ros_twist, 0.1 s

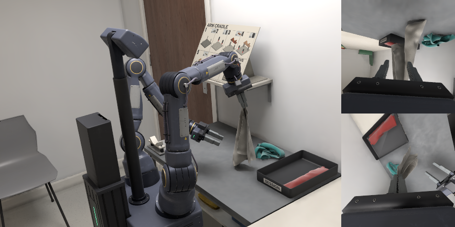R 489 -84 336, 31 -5 -95, -87 39 -31, 2. L 406 3 162, 54 -75 -38, 81 58 0, 49. Base. Camera -540 -1269 913, 46 82 -35, 85 -52 -11

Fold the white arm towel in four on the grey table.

right_twist: {linear: {x: 0.011, y: -0.003, z: 0.006}, angular: {x: 0.03, y: -0.02, z: -0.14}}
right_gripper: {position: 0.003}
left_twist: {linear: {x: -0.006, y: -0.032, z: 0.004}, angular: {x: -0.03, y: -0.01, z: 0.10}}
left_gripper: {position: 0.049}
cmd_vel: {linear: {x: 0.000, y: 0.000}, angular: {z: 0.00}}
